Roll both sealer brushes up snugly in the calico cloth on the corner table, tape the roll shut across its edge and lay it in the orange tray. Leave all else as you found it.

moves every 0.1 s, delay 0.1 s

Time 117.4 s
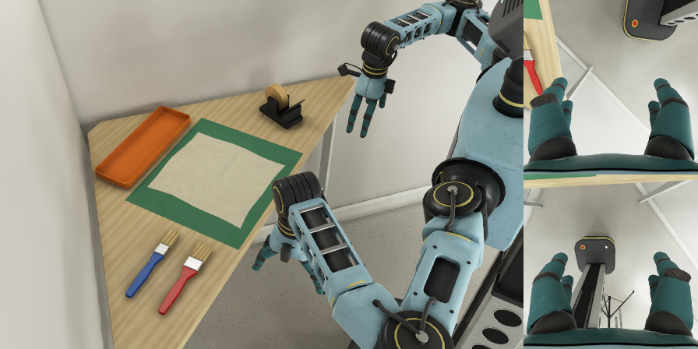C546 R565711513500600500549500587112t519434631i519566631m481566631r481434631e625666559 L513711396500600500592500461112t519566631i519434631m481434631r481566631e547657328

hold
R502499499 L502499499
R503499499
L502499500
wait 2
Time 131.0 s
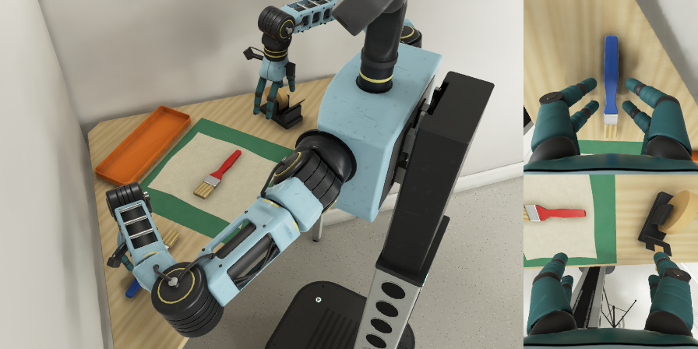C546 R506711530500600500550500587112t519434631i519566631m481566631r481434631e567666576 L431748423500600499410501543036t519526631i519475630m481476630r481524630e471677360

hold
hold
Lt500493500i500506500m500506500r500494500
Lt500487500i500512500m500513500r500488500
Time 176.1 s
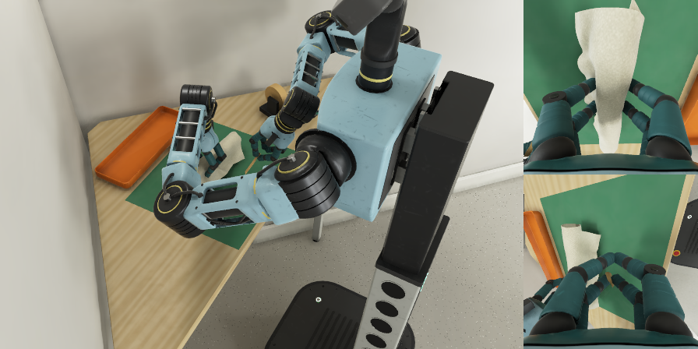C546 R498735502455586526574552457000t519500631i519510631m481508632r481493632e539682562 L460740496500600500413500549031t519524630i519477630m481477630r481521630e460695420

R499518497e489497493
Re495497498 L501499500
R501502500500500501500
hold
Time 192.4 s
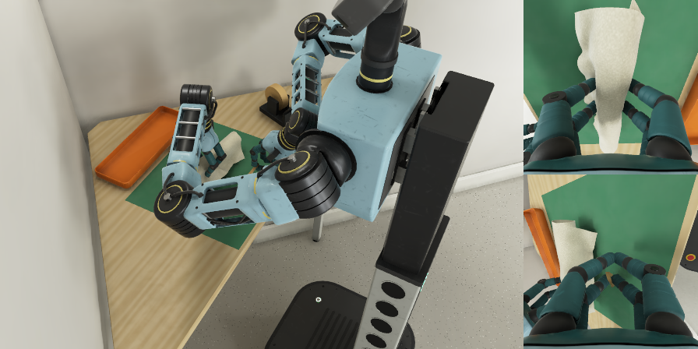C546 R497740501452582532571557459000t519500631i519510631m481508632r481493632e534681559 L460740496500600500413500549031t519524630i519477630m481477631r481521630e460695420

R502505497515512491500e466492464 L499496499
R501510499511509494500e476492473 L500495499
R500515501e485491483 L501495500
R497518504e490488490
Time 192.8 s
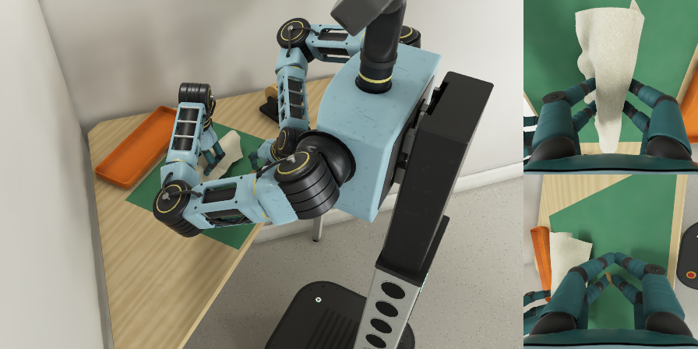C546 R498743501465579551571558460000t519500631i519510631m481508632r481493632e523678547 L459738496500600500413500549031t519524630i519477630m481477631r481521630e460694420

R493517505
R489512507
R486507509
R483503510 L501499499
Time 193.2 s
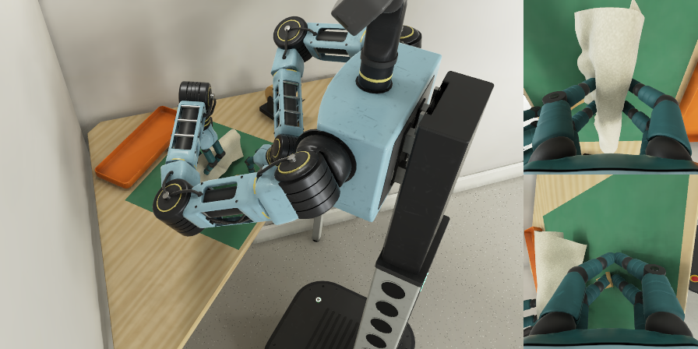C546 R495749503466579552571558460000t519500631i519510631m481508632r481493632e520676544 L459738496500600500413500549031t519524630i519477630m481477631r481521630e460694421

R483502510
R488501506
R495500503
hold
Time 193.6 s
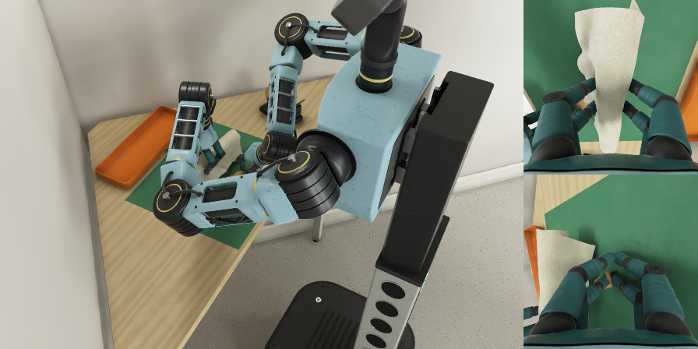C546 R489750506466579551571557459000t519500631i519510631m481508632r481493632e521674546 L459738496500600500413500549031t519524630i519477630m481477631r481521630e460694420

hold
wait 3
L501499501
hold
hold
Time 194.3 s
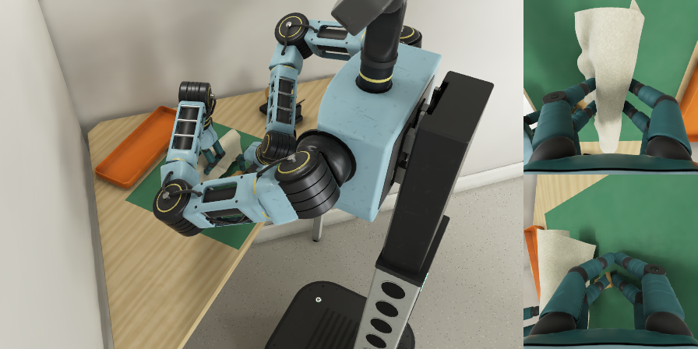C546 R489750506466579551571557459000t519500631i519510631m481508632r481493632e521674546 L459738496500600500413500549031t519524630i519477630m481477631r481521630e460694421

hold
R501500500
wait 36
L502500499
L506503497
L510508494
L511511494
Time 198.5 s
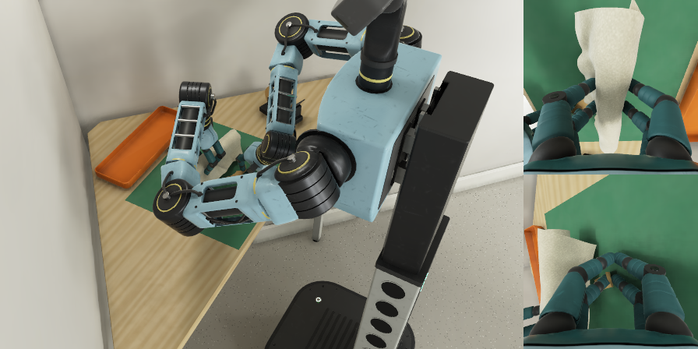C546 R489750506466579551571557459000t519500631i519510631m481508632r481493632e521674546 L460738496500600500413500549031t519524630i519477630m481477631r481521630e460694420

L509513495
L507513497
L507512497
L508509496
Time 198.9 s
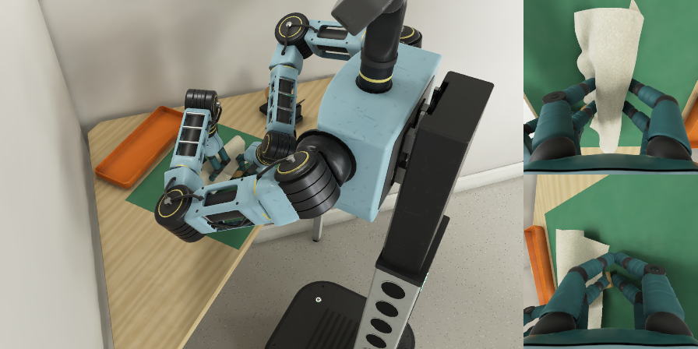C546 R489750506466579551571557459000t519500631i519510631m481508632r481493632e521674546 L463743494500600500413500549031t519524630i519477630m481477631r481521630e461696419

L510506494
L511506493
L511507494
L509509495
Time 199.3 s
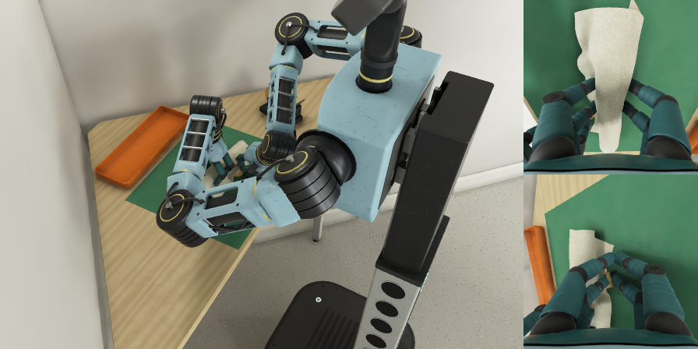C546 R489750506466579551571557459000t519500631i519510631m481508632r481493632e521674546 L466746493500600500413500549031t519524630i519477630m481477631r481521630e462698417

L508510496
L507511496
L506511497
L504510498
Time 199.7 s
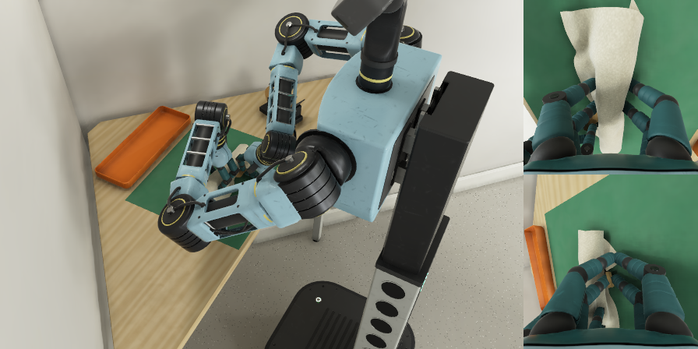C546 R489750506466579551571557459000t519500631i519510631m481508632r481493632e521674546 L469749491500600501413500549032t519525630i519477630m481478630r481522630e462699415

L503509498
L500507499
hold
hold
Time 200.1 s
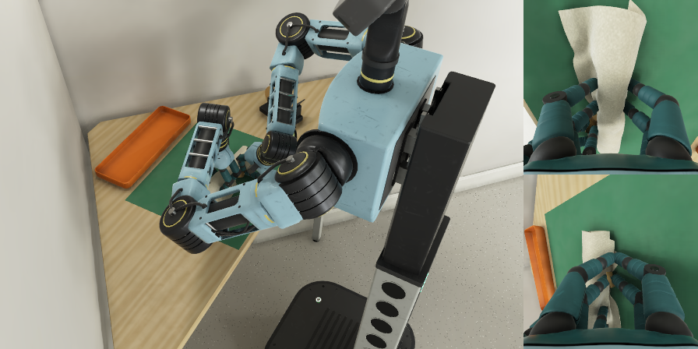C546 R489750506466579551571558459000t519500631i519510631m481508632r481493632e521674546 L470750491499600501413499549031t519524630i519477630m481478630r481522630e463700415

hold
Lr500487497
hold
L500506499499500499500
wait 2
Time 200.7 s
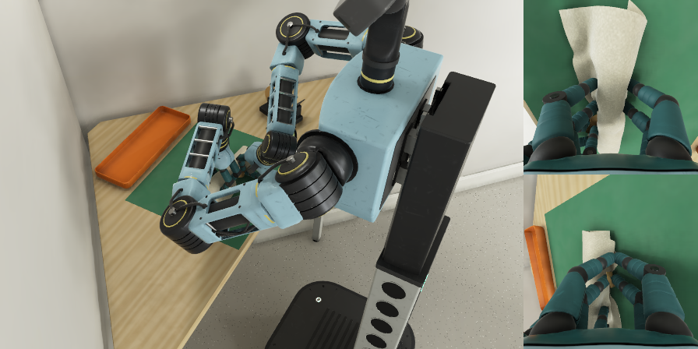C546 R489750506466579551571558459000t519500631i519510631m481508632r481493632e521674546 L470750491499600501413499549030t519524630i519477630m481477630r481521630e463700415

hold
hold
hold
hold
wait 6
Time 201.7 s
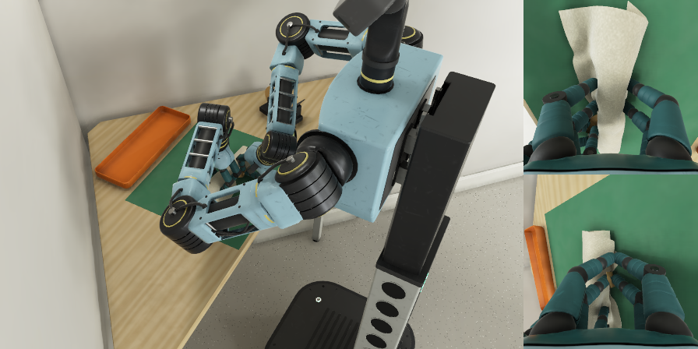C546 R489750506466579551571558459000t519500631i519510631m481508632r481493632e521674546 L470750491499600501413499549030t519523630i519477630m481477630r481522630e463700415

hold
hold
hold
hold
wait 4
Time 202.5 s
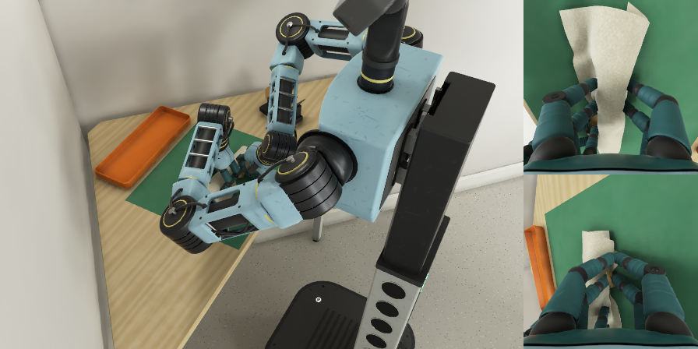C546 R489750506466579551571558459000t519500631i519510631m481508632r481493632e521674546 L470750491499600501413499549030t519523629i519477630m481477631r481522630e463700415

hold
hold
hold
hold
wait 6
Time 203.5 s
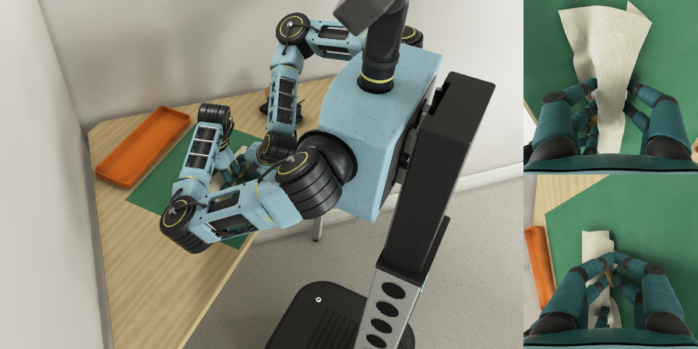C546 R489750506466579551571558459000t519500631i519510631m481508632r481493632e521674546 L470750491499600501413499549030t519523629i519477630m481477631r481522630e463700415

hold
hold
hold
hold
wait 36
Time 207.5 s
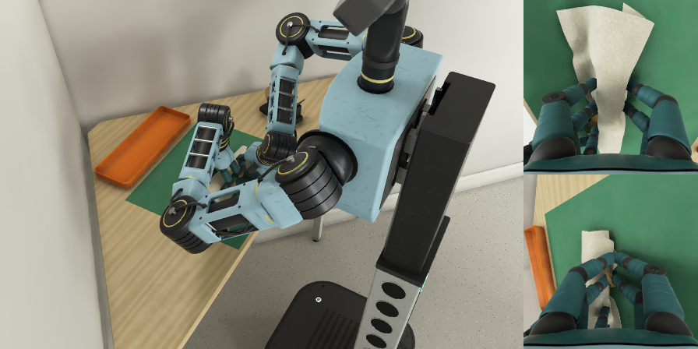C546 R489750506466579551571558459000t519500631i519510631m481508632r481493632e521674546 L470750491499600501413499549030t519523629i519476630m481477631r481522630e463700415

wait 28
R500498502494498497500
R499496504489496494500
R498494506485495492500
R498494505484495492500
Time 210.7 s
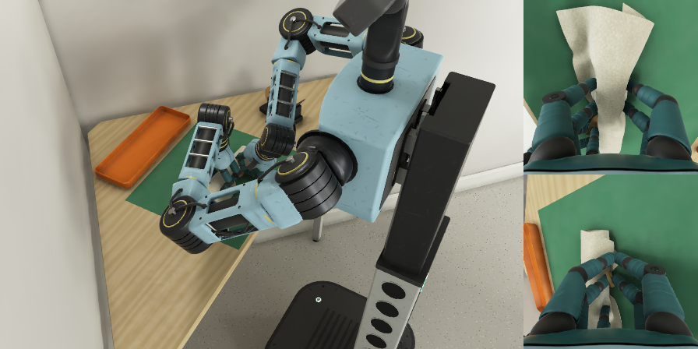C546 R489749507468584544575551457000t519500631i519510631m481508632r481493632e523673550 L470750491499600501413499550030t519523629i519476630m481477631r481522630e463700415

R500495503486496494500t500505497i500488495m500486493r500512494
R501496501489497496500t500497499i500494498m500495497r500504497
R502496500491497497500t500487500i500504500m500506499r500493499
R502496500492498497500t500492500i500501500m500502499r500497499
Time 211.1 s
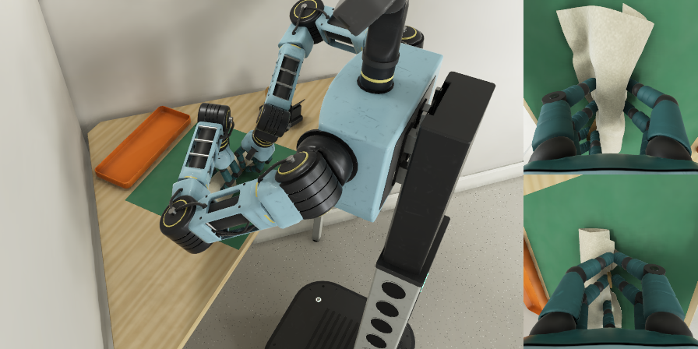C546 R489747508473592527581537454000t519495631i519509631m481508632r481492631e531670559 L470750491499600501413499549030t519522629i519476631m481477631r481522630e463700415

R502494501492498497500t500487500i500509500m500512499r500487499
R502492502492498496500t500494500i500504500m500506500r500492500
R501489502491498494500t500489500i500510500m500511500r500484499
R499487503490499493500t500495500i500506500m500505500r500490499
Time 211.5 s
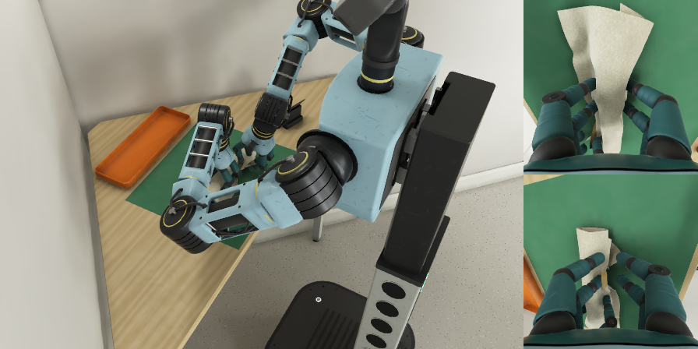C546 R490745508476595519583530453015t519484631i519515631m481516631r481482631e534668562 L470750491499600501413499549030t519522629i519476631m481477631r481522630e463700415

R495487504491499491500t500486500i500515500m500514500r500480498
R492487504492500491500r500483498e504489504
R493491502495500493500r500485499e500492501
R496495501r500494500
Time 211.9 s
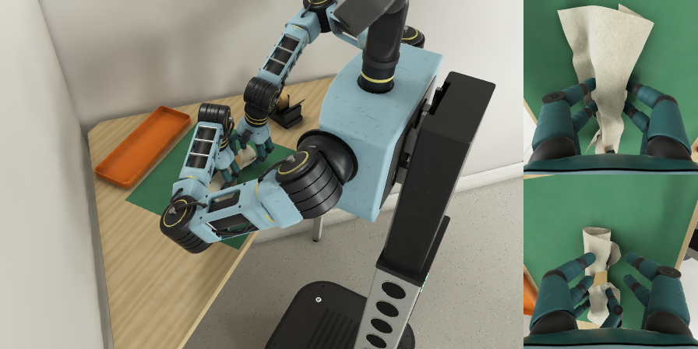C546 R489741509486599508586516451042t519471631i519529631m481529631r481464629e538666565 L470750491499600501413499549030t519522629i519476631m481477631r481522630e463700415

Rr500504502
Rr500508502
Rr500508501
hold
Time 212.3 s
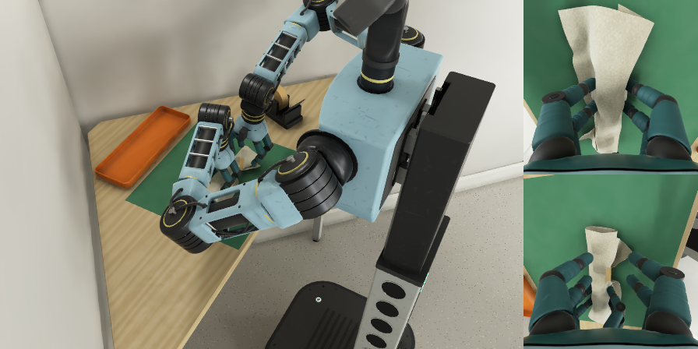C546 R488740509488599507586514451046t519469631i519531631m481531631r481465631e538664565 L470750491499600501413499549030t519522629i519476631m481477631r481522630e463700415

hold
hold
R499500499
hold
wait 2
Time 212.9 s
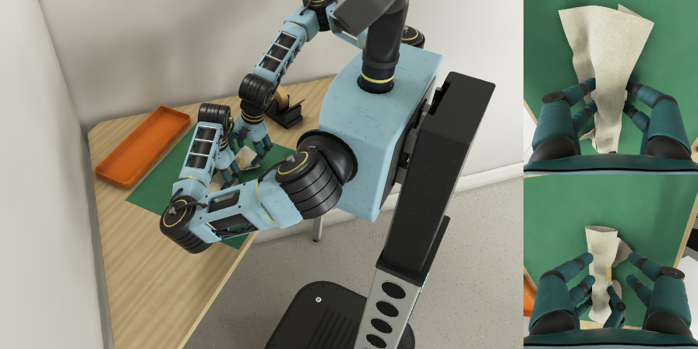C546 R488740509488599507586514451046t519469631i519531631m481531631r481468631e537665565 L470750491499600501413499549030t519522629i519476631m481477631r481522630e463700415

R495502502499500498500t500495500i500505500m500505500r500496500
R490504503498500497500t500494500i500506500m500506500r500495500
R487506504497500495500t500491500i500509500m500509500r500491500
R487507503497500495500
R489511502497500496500
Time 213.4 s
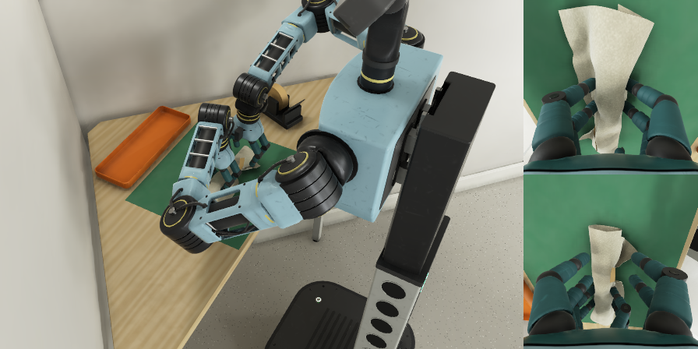C546 R486741510492600505586510451057t519463631i519536631m481536631r481464631e536665564 L470750491499600501413499549030t519522629i519476631m481477631r481522630e463700415

R491515501498500496500t500501500i500501500m500501500r500499500
R494519499498500497500t500501500i500499500m500499500r500501500
R495519499498500497500t500505500i500495500m500495500r500505500
R496514499t500503500i500494500m500494500r500506500
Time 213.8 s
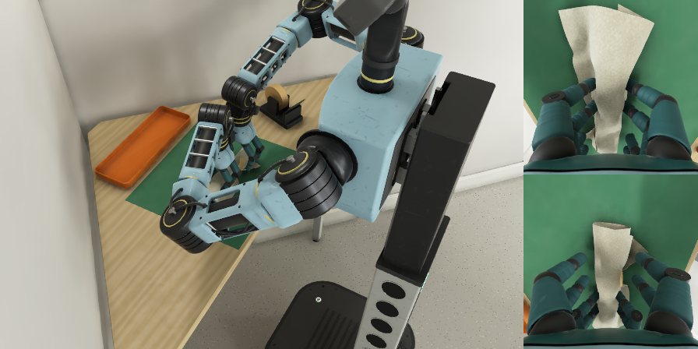C546 R482746510497600502587503450063t519461631i519540631m481540631r481460631e534668562 L470750491499600501413499549030t519522629i519476631m481477631r481522630e463700415

R497507500t500504500i500496500m500496500
R498501501500500500500t500505500i500495500m500495500r500505500
R498500501t500504500i500495500m500495500r500505500
R498499501500500499500t500504500
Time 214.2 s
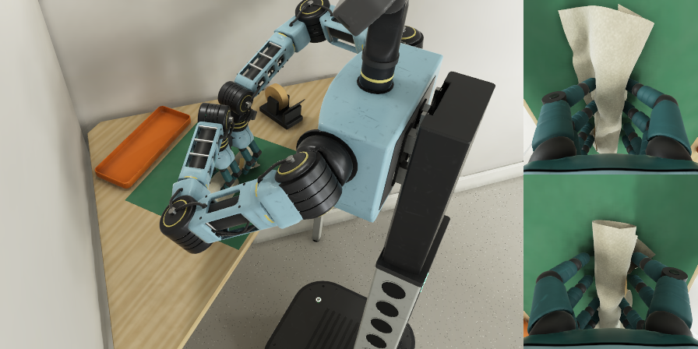C546 R481750510499600500587501450054t519465631i519535631m481535631r481465631e533670561 L470750491499600501413499549030t519522629i519476631m481477631r481522630e463700415

R498499501t500505500i500495500m500495500r500505500
R499495502501500501500t500503499i500496499m500495499
R500492503502500504500t500507499i500490498m500489498r500510498
R501490504503500506500t500502500i500497500m500497500r500503500
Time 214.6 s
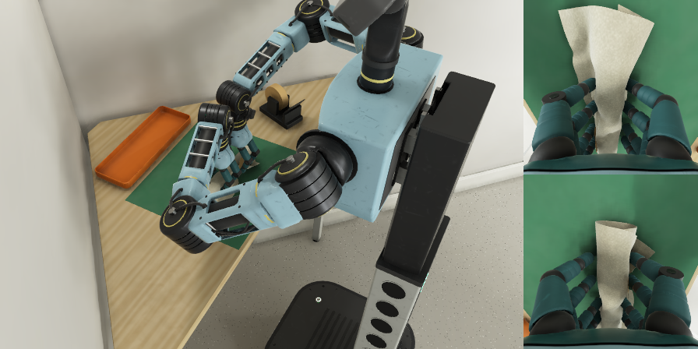C546 R480749511499600501587501450043t519471631i519530631m481529631r481470631e533670561 L470750491499600501413499549030t519522629i519476631m481477631r481522630e463700415

R500489505503500506500t500505500i500493499m500493499r500507499
R499490506503500506500t500498501i500503501m500504501r500497501
R498492507503500505500
R496494508503500505500
